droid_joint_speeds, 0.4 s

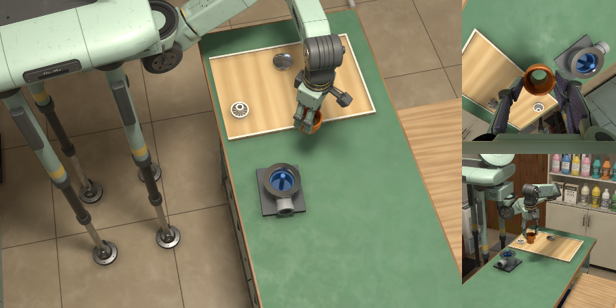R joints -6 117 70 96 60 105 -48, 520 -345 177, 1 0 -100, -78 -63 -1, 57. Torso joints 579. Camera 119 -1011 1423, 13 44 -89, 95 -31 -1

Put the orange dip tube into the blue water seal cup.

[0.59, 0.02, 0.10, -0.17, 0.01, -0.01, 0.09, 0.60, 0.000]
